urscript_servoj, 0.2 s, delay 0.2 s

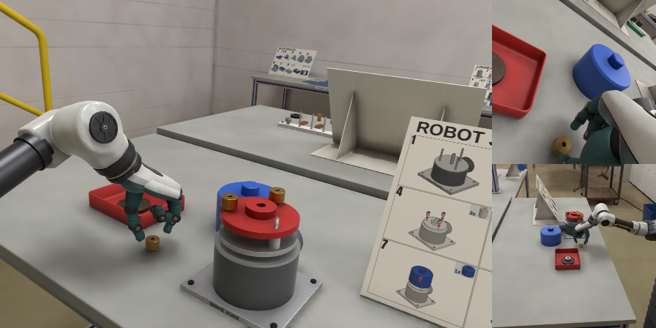R joints 11 39 106 25 -77 25, 489 -431 40, 0 0 -100, 96 -27 0, 21, tips 14 22 124, 15 72 125, 6 44 74, -10 40 66, -21 39 60. Torso joints 337. Base. Camera 80 -902 387, 77 54 -33, 60 -80 8
servoj([0.1863, 0.6740, 1.8496, 0.4366, -1.3394, 0.4420])
rq_move(199)
set_thumb([0.014, 0.022, 0.124])
set_index([0.015, 0.072, 0.125])
set_middle([0.006, 0.044, 0.074])
set_ring([-0.010, 0.040, 0.066])
set_little([-0.021, 0.039, 0.060])
set_torso([0.337])
set_base([0.000, 0.000, 0.0000])

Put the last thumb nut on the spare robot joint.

servoj([0.1794, 0.6575, 1.8279, 0.4220, -1.3150, 0.4300])
set_ring([-0.010, 0.041, 0.065])
